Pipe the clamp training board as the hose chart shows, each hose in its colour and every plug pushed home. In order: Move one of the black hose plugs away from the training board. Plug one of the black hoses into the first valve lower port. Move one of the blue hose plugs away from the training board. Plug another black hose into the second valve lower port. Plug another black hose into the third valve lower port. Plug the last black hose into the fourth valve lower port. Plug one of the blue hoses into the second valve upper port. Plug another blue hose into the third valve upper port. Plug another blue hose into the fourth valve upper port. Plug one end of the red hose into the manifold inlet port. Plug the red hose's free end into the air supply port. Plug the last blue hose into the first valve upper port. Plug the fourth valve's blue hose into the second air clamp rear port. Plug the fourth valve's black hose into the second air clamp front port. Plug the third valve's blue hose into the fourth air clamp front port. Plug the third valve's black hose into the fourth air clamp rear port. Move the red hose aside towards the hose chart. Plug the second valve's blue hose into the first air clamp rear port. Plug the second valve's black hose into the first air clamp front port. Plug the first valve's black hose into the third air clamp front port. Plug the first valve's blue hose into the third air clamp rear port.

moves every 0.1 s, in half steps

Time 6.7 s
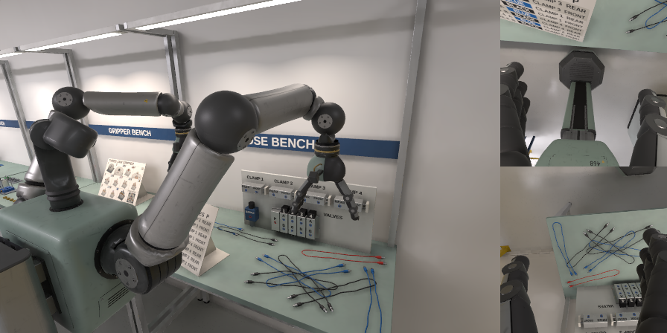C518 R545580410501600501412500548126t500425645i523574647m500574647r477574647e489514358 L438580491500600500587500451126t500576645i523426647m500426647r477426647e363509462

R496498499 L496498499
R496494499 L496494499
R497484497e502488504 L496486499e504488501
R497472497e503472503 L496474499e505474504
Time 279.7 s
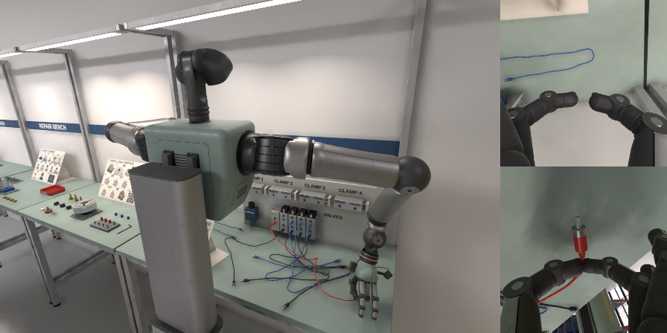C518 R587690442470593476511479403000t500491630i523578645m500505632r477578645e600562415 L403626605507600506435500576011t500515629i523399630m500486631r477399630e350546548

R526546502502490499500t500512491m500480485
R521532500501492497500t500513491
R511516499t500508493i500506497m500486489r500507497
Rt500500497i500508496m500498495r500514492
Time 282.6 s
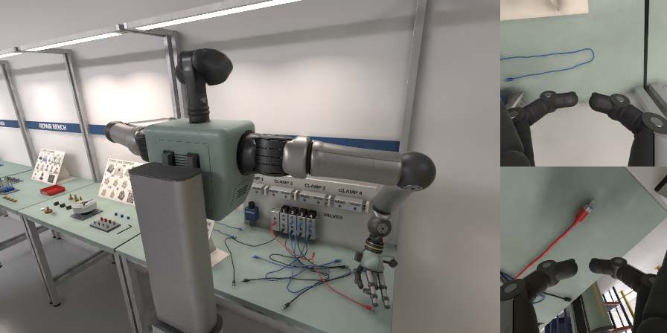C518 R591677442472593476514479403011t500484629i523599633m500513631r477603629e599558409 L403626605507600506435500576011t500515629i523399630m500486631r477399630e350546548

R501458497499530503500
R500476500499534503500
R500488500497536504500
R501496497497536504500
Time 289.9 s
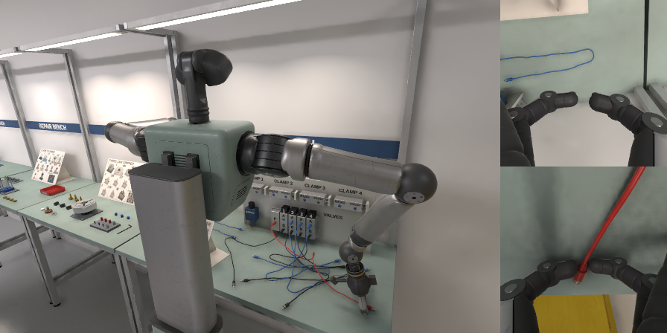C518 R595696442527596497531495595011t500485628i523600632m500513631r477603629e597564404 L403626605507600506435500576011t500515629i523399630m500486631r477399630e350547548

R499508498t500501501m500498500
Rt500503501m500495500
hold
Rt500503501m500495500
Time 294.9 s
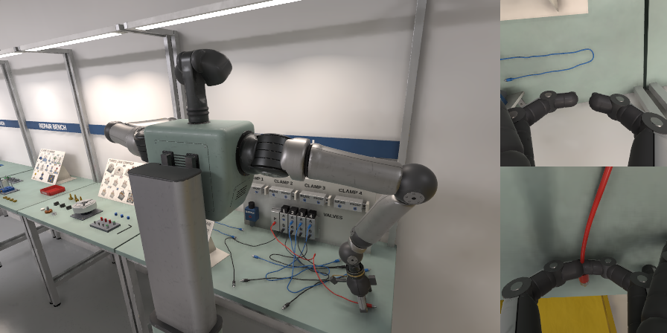C518 R595696443527596500531492595000t500492628i523595635m500503630r477579644e597564403 L403626605507600506435500576011t500515629i523399630m500486631r477399630e350547548

R498478492
R497462499494498501500
R495444512497494502500t500509494m500484488
R489426525498490501500t500508495m500486490r500499501
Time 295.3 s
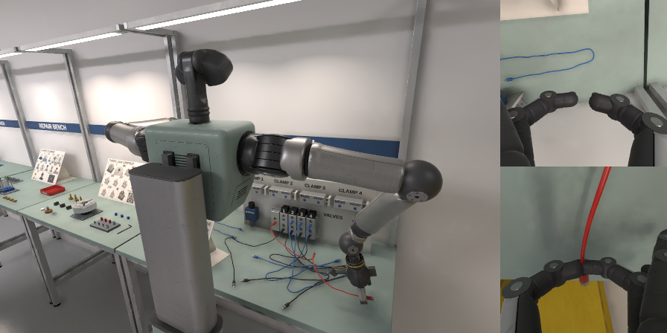C518 R594686444526597498528494596000t500492627i523587641m500503630r477578645e596560399 L403626605507600506435500576011t500515629i523399630m500486631r477399630e350547548

R482414537499486503500t500507497i500501499m500487492
R479412544499484503500t500508495m500486490
R480414546499482503500t500509494m500484488
R478414547499482503500t500511493m500482486
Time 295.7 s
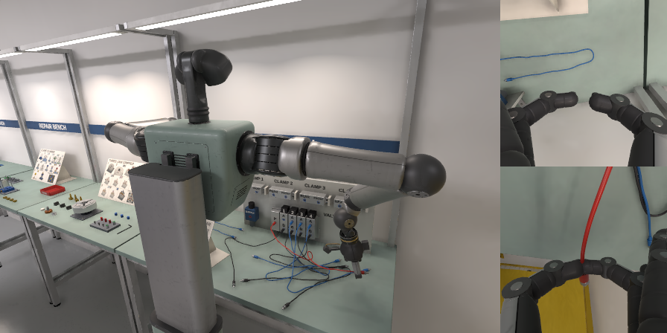C518 R589667454524597502515495599000t500492628i523584643m500503630r477577646e595556395 L403626605507600506435500576011t500515629i523399630m500486631r477399630e350547548

R478414547497482504500m500481486
R475414550497480504500
R473418549499480503500
R472426548499482503500
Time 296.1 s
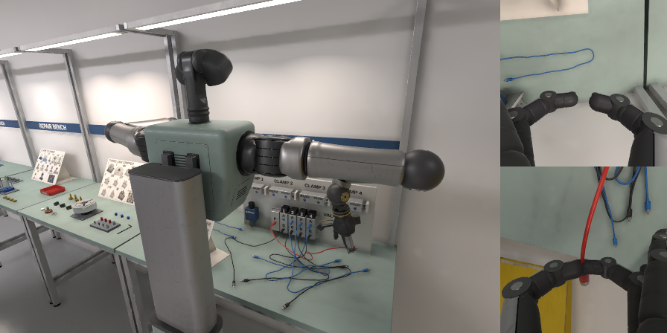C518 R583649465521598505501495600000t500492628i523584643m500503630r477577646e597554400 L403626605507600506435500576011t500515629i523399630m500486631r477399630e350547548

R473434547499484503500e518488554
R475444541499486503500e519472558
R476454536499488503500e514466558
R476464531498488501500t500508495m500486490e509464554
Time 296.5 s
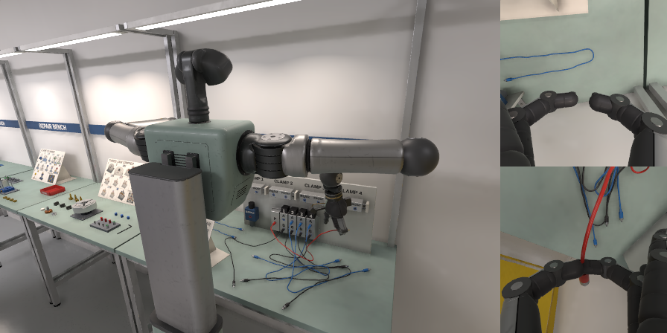C518 R578637475519598506490496599000t500492628i523584643m500503630r477577646e600549410 L403626605507600506435500576011t500515629i523399630m500486631r477399630e350546548

R475468530498488501500t500505498m500491494r500499500e509464554
R466462542499486503500e507454567
R451456557499482503500r500500499e503432592
R442456564499480503500e491420608
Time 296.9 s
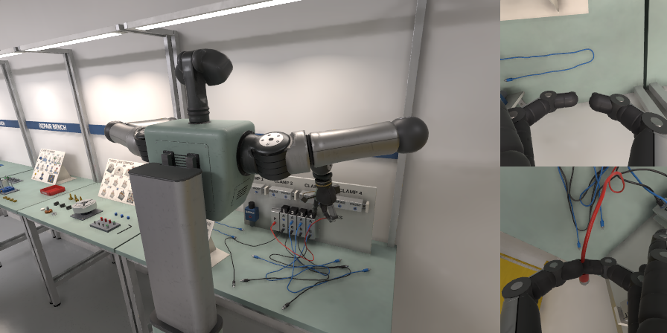C518 R569629485517598508478496598000t500491628i523584643m500503631r477576645e601538426 L403626605507600506435500576011t500515629i523399630m500486631r477399630e350546548

R437460567497480504500e478416613
R433470569497480504500r500501500e469428613
R429482567499480503500t500506496m500488492r500501500e465454611
R425490567499480503500t500505497m500491494e463472610
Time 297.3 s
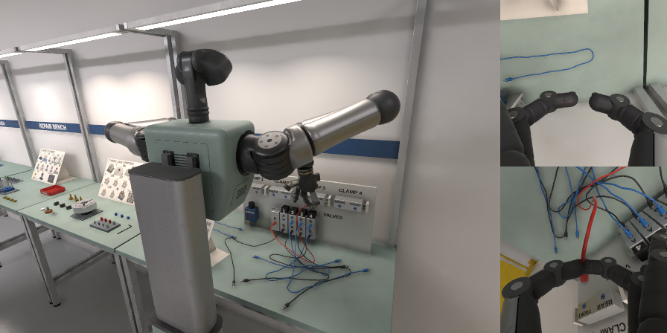C518 R554623501514599508463498593000t500491628i523584643m500503631r477578645e595523450 L403626605507600506435500576011t500515629i523399630m500486631r477399630e350546548

R424498565499482503500e456484607
R427504566501482502500e452492600
R428506565501480502500m500490494e447500594
R427512566500480500500e444506593
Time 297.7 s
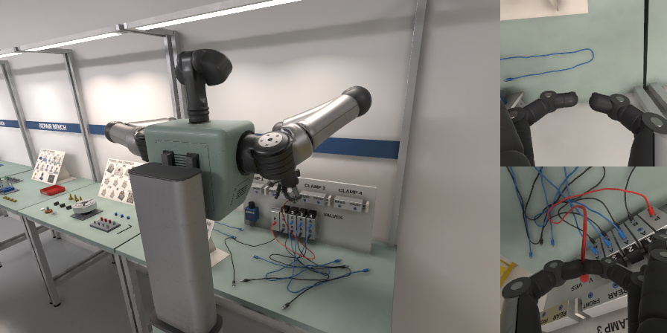C518 R539624514513599509452498588000t500491628i523584643m500503631r477578645e585520473 L403626605507600506435500576011t500515629i523399630m500486631r477399630e350546548

R426520564500480500500m500491494e439512588
R429530562502480499500e438520582
R433540557503480496500m500490494e438530578
R441554551503480496500t500506497m500489493e437540572
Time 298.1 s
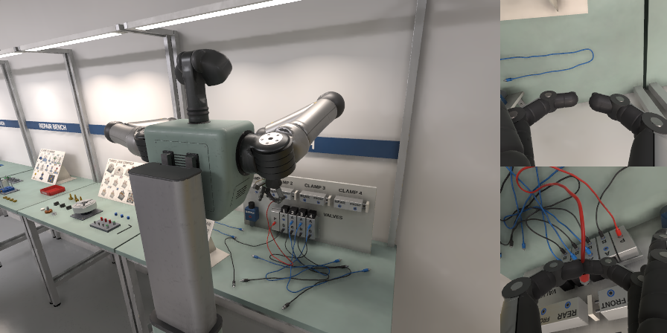C518 R522632531513599511438500578000t500491628i523584643m500503631r477578645e570524492 L403626605507600506435500576011t500515629i523399630m500486631r477399630e350547548

R449566544503480496500t500507496m500487491e441548562
R453572542504480495500t500508495m500486490e444560556
R454572544504482495500t500509494m500484488e443566550
R450568546501482497500t500510494m500482487
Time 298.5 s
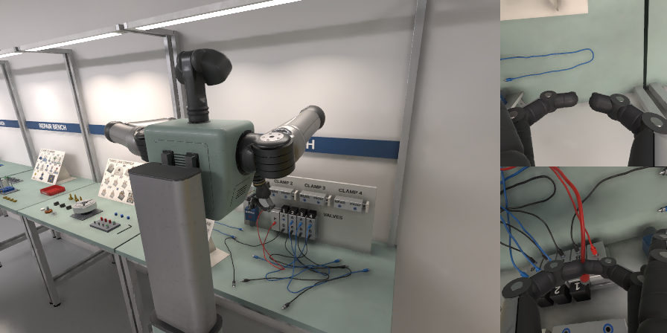C518 R511648541515598514427502569000t500492628i523584643m500503631r477578645e557536505 L403626605507600506435500576011t500515629i523399630m500486631r477399630e350546548

R447564550499482498500t500511493m500481486
R445560553500482500500
R442558553502480499500
R440556552504480500500e438562520
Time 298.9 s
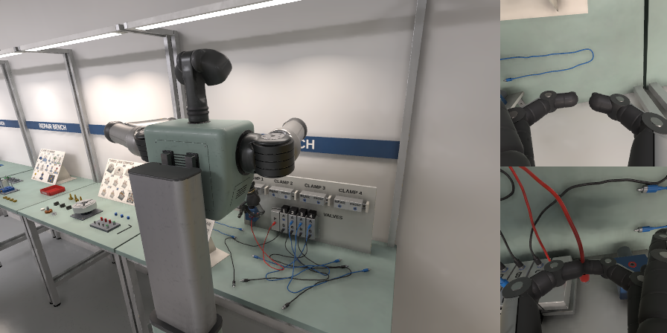C518 R498662554514598515418503557000t500492628i523584643m500503631r477578645e542548513 L403626605507600506435500576011t500515629i523399630m500486631r477399630e350546548

R440556549509480500500e443570513
R447554545510480501500e459576504
R460546540509484500500e469572497
R480540529507490501500e479556495
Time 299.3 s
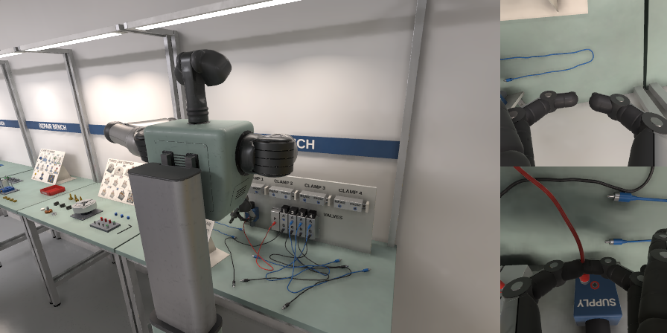C518 R488674564512597522411501546000t500492628i523584643m500503631r477578645e532564514 L403626605507600506435500576011t500515629i523399630m500486631r477399630e350547548

R499528523e485530497
R507516512e490516499
R504504503t500507496m500487491r500499501
Rt500505498m500491494
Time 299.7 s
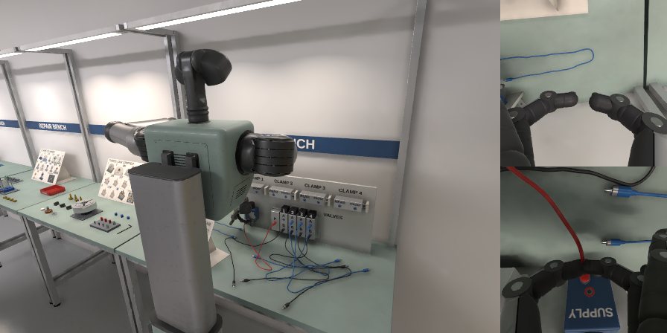C518 R488677567511597523411500545000t500492628i523584643m500503631r477577645e530568514 L403626605507600506435500576011t500515629i523399630m500486631r477399630e350546548

hold
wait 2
Rr500501499
R502498495
hold
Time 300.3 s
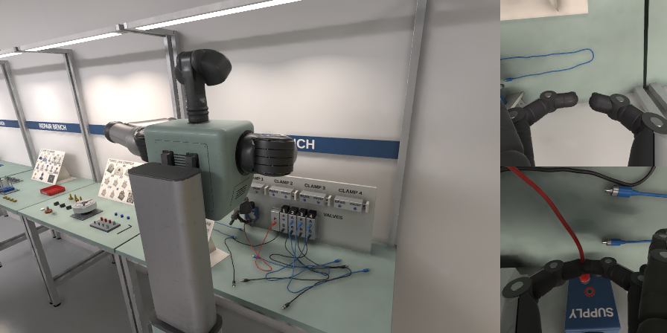C518 R488677567511597523411500545000t500492628i523584643m500504631r477577645e531568514 L403626605507600506435500576011t500515629i523399630m500486631r477399630e350546548

hold
R500490504
R498484513
R501490513
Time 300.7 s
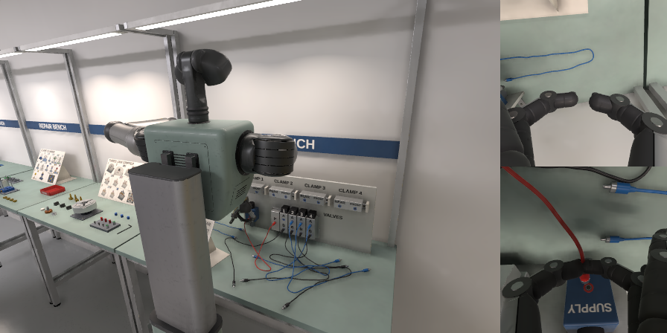C518 R488676568511597523411500545000t500492628i523584643m500504631r477578645e530567514 L403626605507600506435500576011t500515629i523399630m500486631r477399630e350546548

R507498512
R509502511
R508500510
R505498504
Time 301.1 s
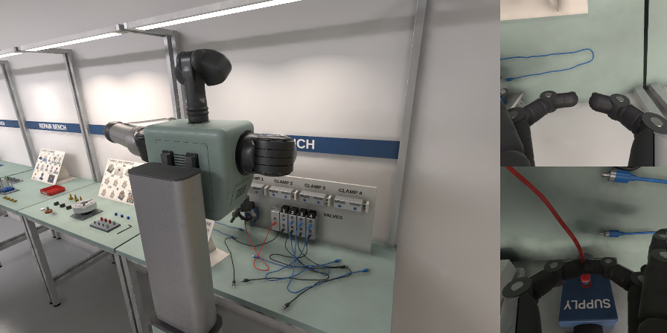C518 R489676571511597523411500545000t500492628i523584643m500504631r477578645e529568514 L403626605507600506435500576011t500515629i523399630m500486631r477399630e350546548

Rt500506496m500488492
Rt500507496m500487491
Rt500508495m500485489
Rt500510494m500483488
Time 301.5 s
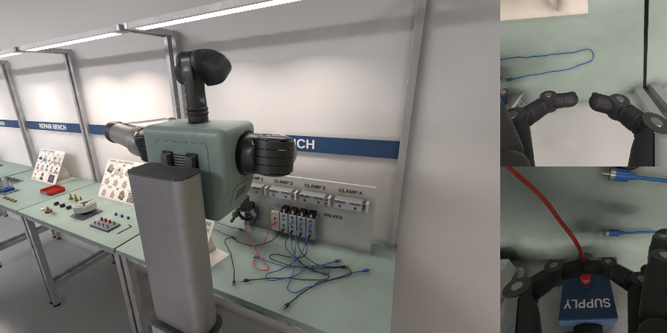C518 R489676571511597523411500545000t500492628i523584643m500503631r477578645e529568514 L403626605507600506435500576011t500515629i523399630m500486631r477399630e350546548

Rt500511493m500482486
R502496503m500481486
R503496510e493512499
R508496514e495516498
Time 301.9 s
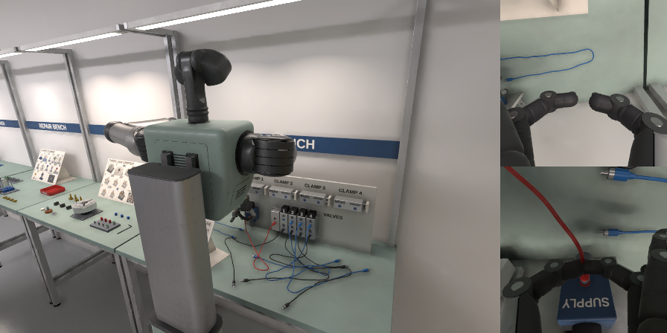C518 R489676572511597523411500545000t500492628i523584643m500503631r477578645e529568514 L403626605507600506435500576011t500515629i523399630m500486631r477399630e350546548

R512498518502500499500e495512498
R514496522
R515496524
R514498522
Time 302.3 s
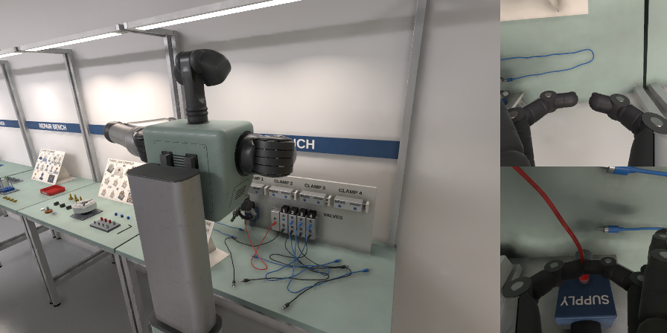C518 R490676573511597523411500545000t500492628i523584643m500503631r477578645e529570514 L403625605507600506435500576011t500515629i523399630m500486631r477399630e350546548

R513496520
hold
hold
hold
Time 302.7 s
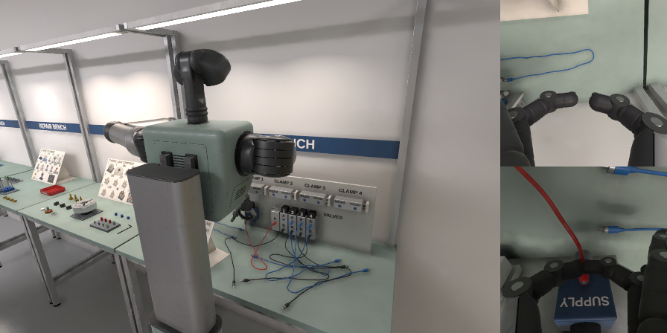C518 R490676573511597523411500545000t500492628i523584643m500503631r477578645e528570513 L402625605507600506435500576011t500515629i523399630m500486631r477399630e350546548

hold
hold
hold
R507494505 L511506496500504500500
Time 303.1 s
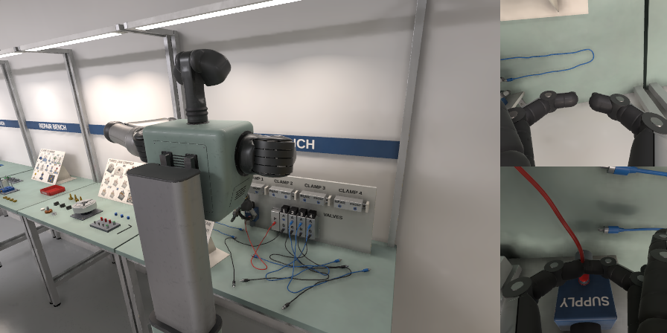C518 R490676573511597523411500545000t500492628i523584643m500503631r477578645e528570514 L403626605507600506435500576011t500515629i523399630m500486631r477399630e350546548

R503496494 L522512495500508500500
R501496490t500507495m500487490r500506497 L534520491502512499500
R500494491t500499499i500510493m500500496r500517491 L546526484503516496500
R498484488t500494501i500515489m500509500r500520488 L557532475503522496500
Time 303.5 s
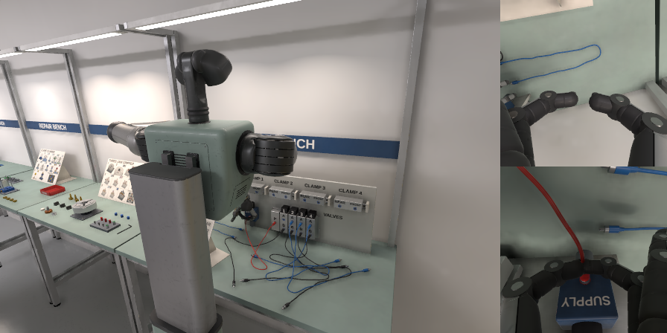C518 R490676573512596523411500545000t500492628i523585643m500504631r477584642e530570514 L410631604508599505442500581011t500515629i523399630m500486631r477399630e352547550

R497472481t500493501i500515489m500510500r500516489 L567540472503526496500
R505466468498500501500t500493501m500509500r500511491 L574544473503528496500
R520464457496500500500t500496500m500504500 L577548474503530496500
R540468441492500502500t500499500m500501500 L578548475502528495500
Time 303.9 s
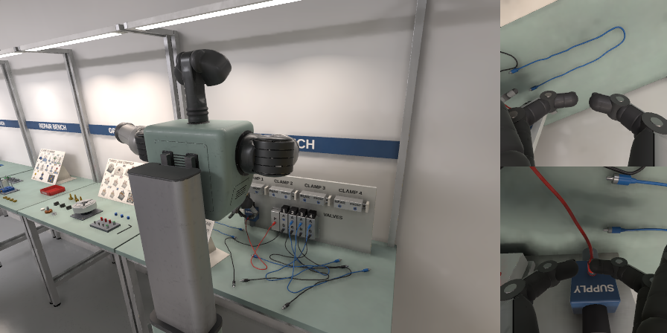C518 R491669567512597522411500545012t500485629i523596635m500514630r477601630e536566513 L425640599512599505460500592011t500515629i523399630m500486631r477399630e359550556

R553470427490500503500i500504497e576472481 L577548474502528495500
R563474419488500502500i500504497 L576548472502528495500
R565476416488500502500i500504496 L576548472502526495500
R564478417488498502500i500504497 L574548473501526493500e552518528
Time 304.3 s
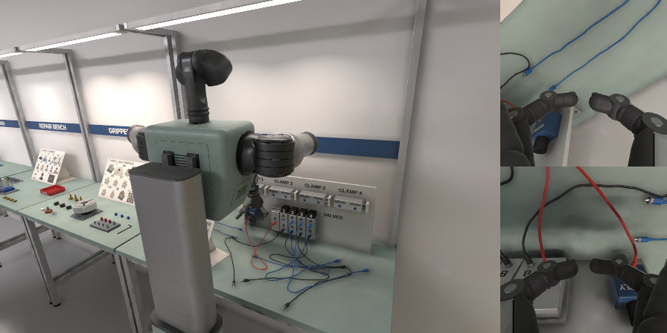C518 R504664550509598515411502545011t500485629i523599632m500514630r477603629e554561507 L443652593516599503480501598011t500515629i523399630m500486631r477399630e369554562

R565482419489498501500i500504496 L574548473499528494500
R567484419492498502500i500504496 L571548475499530494500
R569484418493498504500i500502498 L571550475499530494500
R567486419496498505500e576486435 L569550476499530494500
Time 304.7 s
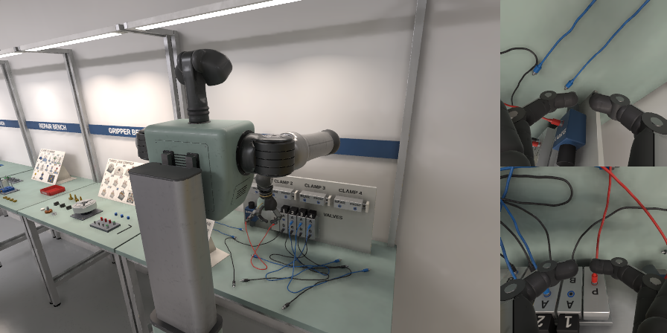C518 R518660532507599509410502543011t500485629i523603629m500514630r477603629e572558496 L459663588520598497503502600011t500515629i523399630m500486631r477399630e381559568

R567488419497496504500e575480429 L567550477497530495500
R569488418499496503500 L566550479495530496500
R567488419500496504500 L562552480495528496500
R569492418502494503500 L551554481497524495500
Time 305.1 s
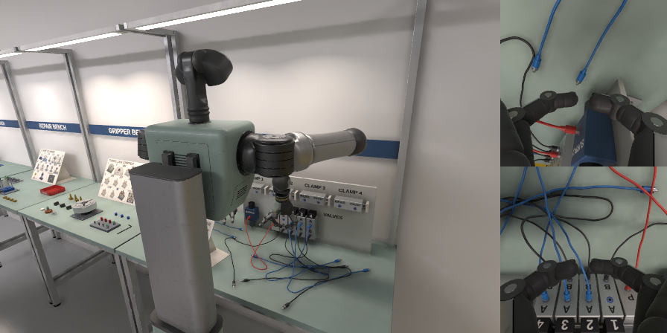C518 R533658515504599509409500540011t500485629i523603629m500514630r477603629e588554477 L473675584522597489526505597011t500515629i523399630m500486631r477399630e397567571

R568492421505494504500 L536550487498516497500
R567492419505494504500 L518544492499508498500
R566490418505494504500e545488354 L504534495
R565488419505492504500 L499518498
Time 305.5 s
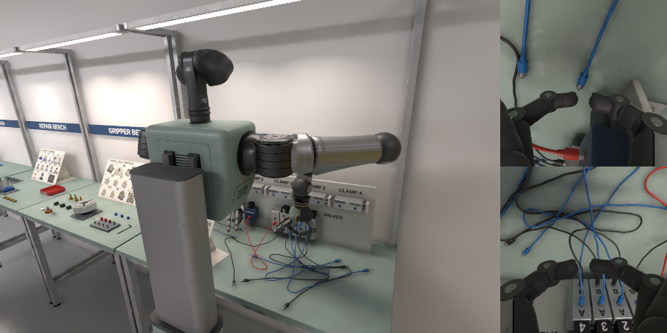C518 R548656497500599513407495536011t500485629i523603629m500514630r477603629e600553447 L479685582522597486533506594011t500515629i523399630m500486631r477399630e405573571

R563488419504492503500
R563488419501494502500
R563484419500492500500
R563482419500492500500 L497498499
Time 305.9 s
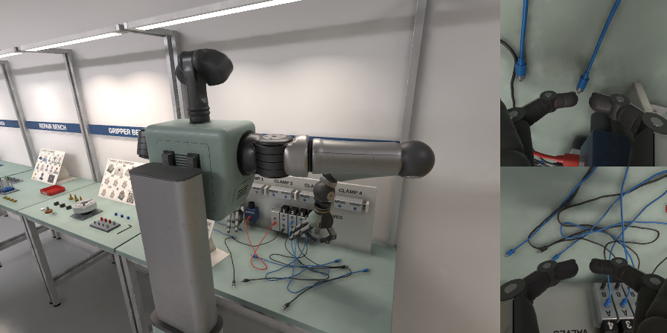C518 R563653480497599515405493530011t500485629i523603629m500514630r477603629e600552411 L479686582522597486533506594011t500515629i523399630m500486631r477399630e405573570

R558480420497492499500 L497498499
R556476416496490497500
R555474417495490496500
R555474417494492494500e442514408
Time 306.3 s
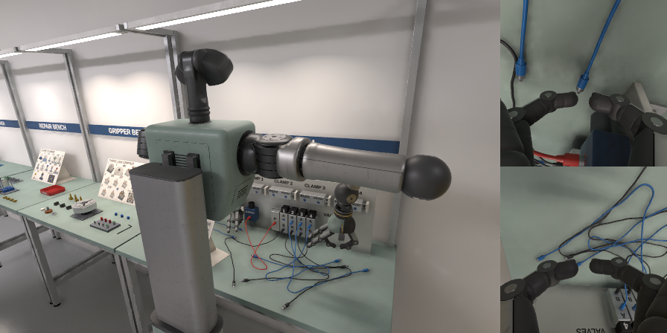C518 R574649464497599514403493524011t500485629i523603629m500514630r477603629e589553383 L479686582522597487533505594011t500515629i523399630m500486631r477399630e405573570

R554474420494492494500e444510424
R547476428494492494500e455492443
R537480438494492494500e469476465
R529484454495494496500e480474477
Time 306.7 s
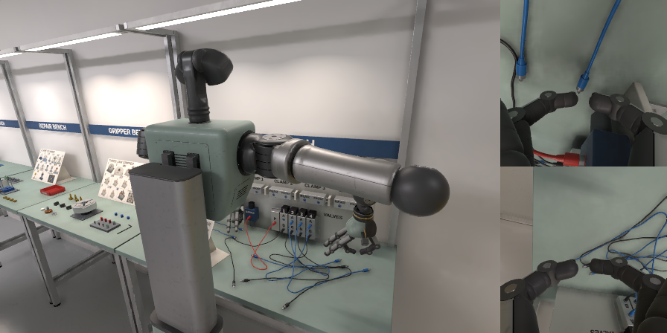C518 R586643445500599510401499517011t500485629i523603629m500514630r477603629e577552369 L479686582522597487533505594011t500515629i523399630m500486631r477399630e405573570

R519488469e487478484
R509492484499498498500e493484495
hold
hold
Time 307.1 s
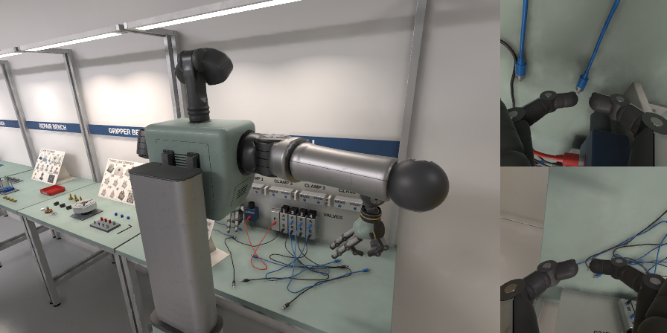C518 R590642441501600509401500515011t500485629i523603629m500514630r477603629e575549366 L479686582522597487533505594011t500515629i523399630m500486631r477399630e405573570

hold
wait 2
R496498500 L496498500
R494498501
L496498500
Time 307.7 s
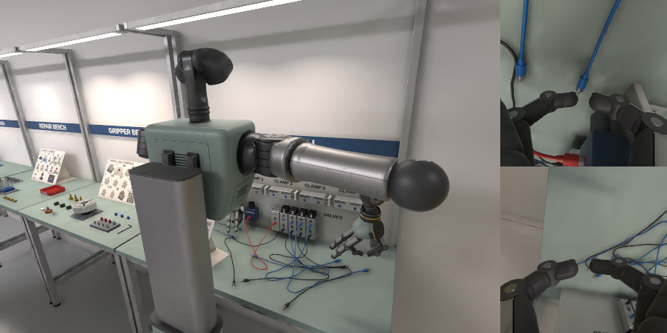C518 R589642441501600509401500515011t500485629i523603629m500514630r477603629e575549367 L478686582522597487533505594011t500515629i523399630m500486631r477399630e405573570

hold
hold
L494510501500502500500
L491522500500504500500
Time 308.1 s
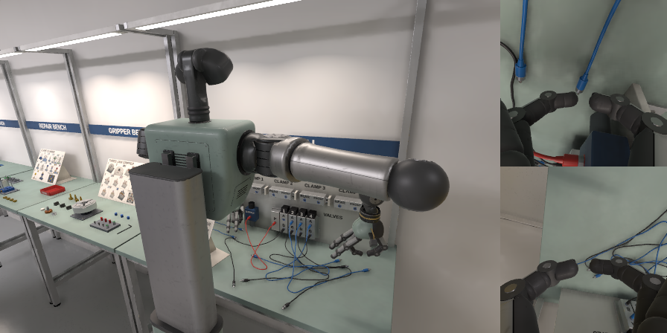C518 R589642441501600509401500515011t500485629i523603629m500514630r477603629e575549367 L478687582522597487533505594011t500515629i523399630m500486631r477399630e405573570

L491530500500504500500
L491534500
L493530499
L496520500
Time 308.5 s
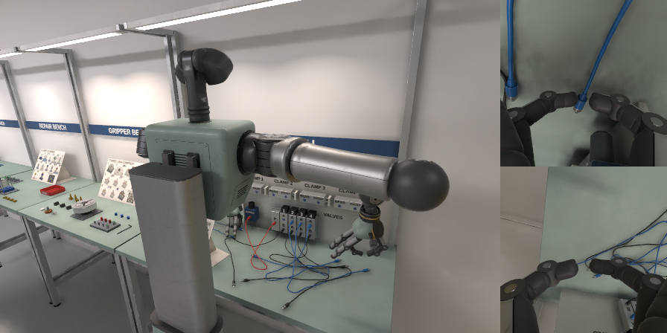C518 R589642441501600509401500515011t500485629i523603629m500514630r477603629e575549367 L477694583522597486535506593011t500515629i523399630m500486631r477399630e407577569

L497516499
L499512498
Li500499499
Lt500498501m500504500
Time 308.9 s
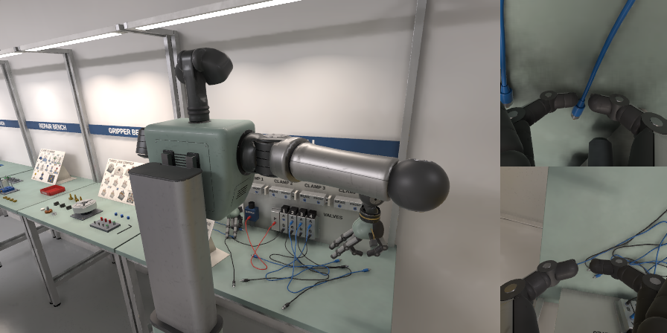C518 R589642441501600509401500515011t500485629i523603629m500514630r477603629e575549367 L477695583522597486535505594010t500514627i523397629m500487630r477399630e408578569

Lt500497501m500505500
hold
L495508496t500497502m500504501
Lm500504501
